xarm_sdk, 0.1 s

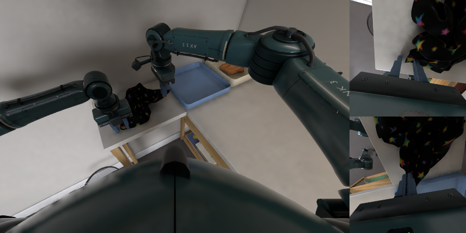R 527 46 882, 0 0 -100, 89 46 0, 2. L 393 208 813, 1 0 -100, 48 -88 0, 30. Base. Head 0 52. Camera 105 0 1249, 62 0 -78, 0 -100 0
right.set_servo_cartesian([527.5, 45.6, 882.0, 179.8, 0.1, 117.2])
right.set_gripper_position(16)
left.set_servo_cartesian([392.7, 207.8, 813.2, 179.9, -0.4, 28.9])
left.set_gripper_position(229)
base.move(0.0, 0.0, 0.0)
head.move(0.0, 51.5)

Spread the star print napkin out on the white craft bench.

right.set_servo_cartesian([527.6, 45.6, 881.7, 179.8, 0.1, 117.1])
right.set_gripper_position(27)
left.set_servo_cartesian([392.9, 206.8, 812.2, 180.1, 0.1, 28.9])
left.set_gripper_position(152)
head.move(0.2, 51.4)
